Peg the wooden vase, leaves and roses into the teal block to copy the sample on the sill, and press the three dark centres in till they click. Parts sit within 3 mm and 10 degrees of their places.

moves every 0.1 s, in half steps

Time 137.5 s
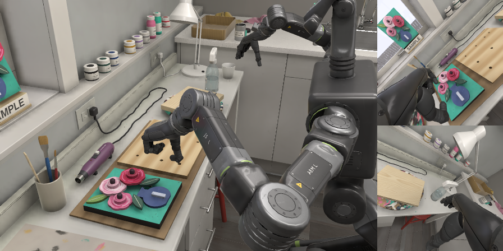C530 R567630615500600500435500576096t515488623i521606624m504606625r487607622l472604602e656610610 L485638448495600503586506450031t515485608i516421609m506457574r490460566l479461559e537610363

hold
L499500498
hold
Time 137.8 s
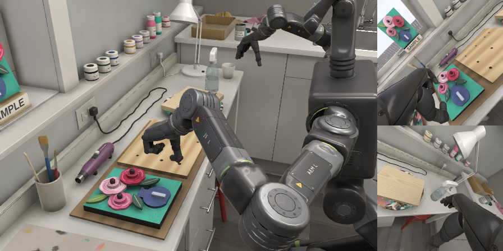C530 R567630615500600500435500576096t515488623i521606624m504606625r487607622l472604602e656610610 L485638448495600503586506450031t515485608i516421609m506457574r490460566l479461559e537610363

hold
hold
hold
hold
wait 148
done
